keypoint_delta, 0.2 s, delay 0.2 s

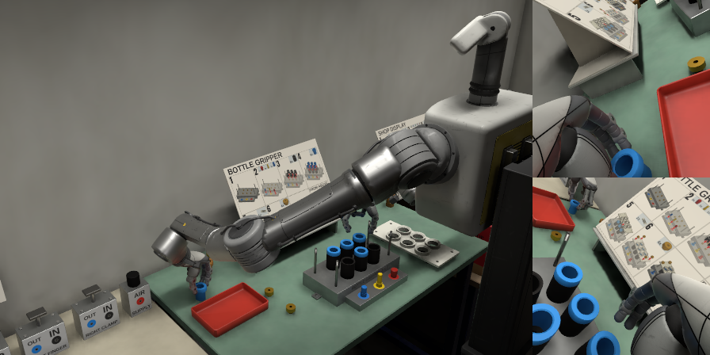R 304 874 1469, 1 100 2, -95 1 30, 56, tips 13 14 134, 26 87 135, 7 87 135, -11 43 70. L -211 966 1288, 0 100 0, -41 0 -91, 33, tips 15 -26 134, 26 -75 135, 7 -75 135, -11 -43 68. Base. Camera 1016, 0 42 91, 100 1 0

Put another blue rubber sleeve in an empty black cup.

R515469583496500502504500498t500502500i500499500m500499500r500500501 L525459494501499518498499483t500495499i500503499m499504499r500500497 B500500500
